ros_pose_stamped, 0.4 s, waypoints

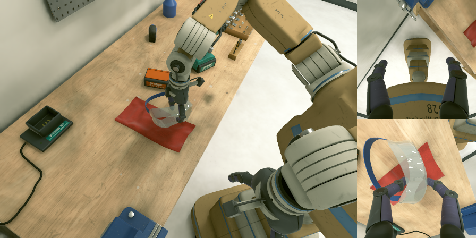R 375 -379 100, 0 0 -100, -13 99 0, 36, tips 0 -25 146, 0 27 146. L 347 5 277, 0 0 -100, 0 -100 0, 126, tips 0 75 146, 0 -74 147. Camera 536 38 709, -22 -52 -82, -96 27 9
right_pose: {position: {x: 0.3754, y: -0.3789, z: 0.1005}, orientation: {x: -0.065, y: 0.998, z: 0.000, w: 0.001}}
right_gripper: {position: 0.0358}
right_thumb: {thumb_x: 0.0000, thumb_y: -0.0254, thumb_z: 0.1460}
right_index: {index_x: 0.0000, index_y: 0.0270, index_z: 0.1462}
left_pose: {position: {x: 0.3472, y: 0.0047, z: 0.2768}, orientation: {x: -1.000, y: 0.000, z: 0.001, w: 0.001}}
left_gripper: {position: 0.1261}
left_thumb: {thumb_x: 0.0000, thumb_y: 0.0746, thumb_z: 0.1460}
left_index: {index_x: 0.0000, index_y: -0.0741, index_z: 0.1465}

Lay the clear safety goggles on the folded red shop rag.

right_pose: {position: {x: 0.3859, y: -0.3749, z: 0.0954}, orientation: {x: -0.219, y: 0.976, z: 0.000, w: 0.004}}
right_gripper: {position: 0.0212}
right_thumb: {thumb_x: 0.0000, thumb_y: -0.0166, thumb_z: 0.1438}
right_index: {index_x: 0.0000, index_y: 0.0142, index_z: 0.1429}
left_pose: {position: {x: 0.3469, y: 0.0050, z: 0.2769}, orientation: {x: -1.000, y: 0.000, z: 0.000, w: 0.000}}
